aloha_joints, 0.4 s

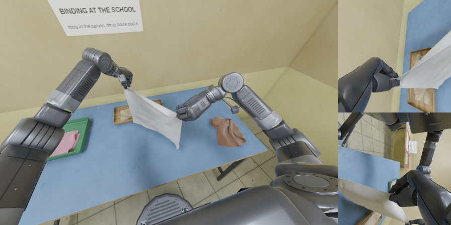R joints 34 54 -20 118 108 -80 -98, 381 -172 294, 52 43 -74, -64 77 0, 0, tips 14 39 125, 21 53 126, 4 53 127, -12 47 121, -27 49 110. L joints 76 13 -53 65 53 -73 -16, 653 56 310, 23 20 -95, -64 77 0, 0, tips 16 -44 125, 22 -55 127, 4 -49 126, -13 -47 122, -28 -49 109. Torso joints 380. Base. Camera 71 -24 673, 66 -19 -73, -27 -96 0
[1.325, 0.233, -0.929, 1.139, 0.917, -1.279, -0.273, 0.00, 0.016, -0.044, 0.125, 0.022, -0.055, 0.127, 0.004, -0.049, 0.126, -0.013, -0.047, 0.122, -0.028, -0.049, 0.109, 0.587, 0.938, -0.343, 2.065, 1.882, -1.389, -1.705, 0.00, 0.014, 0.039, 0.125, 0.021, 0.053, 0.126, 0.004, 0.053, 0.127, -0.012, 0.047, 0.121, -0.027, 0.049, 0.110, 0.380, 0.000, 0.000, 0.000]

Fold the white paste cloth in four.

[1.220, 0.340, -0.919, 1.315, 0.890, -1.249, -0.222, 0.00, 0.016, -0.063, 0.118, 0.020, -0.043, 0.123, 0.004, -0.043, 0.123, -0.013, -0.047, 0.122, -0.028, -0.049, 0.109, 0.504, 0.932, -0.375, 2.123, 1.789, -1.327, -1.718, 0.00, 0.017, 0.058, 0.119, 0.021, 0.044, 0.122, 0.005, 0.044, 0.123, -0.012, 0.047, 0.122, -0.027, 0.049, 0.110, 0.380, 0.000, 0.000, 0.000]
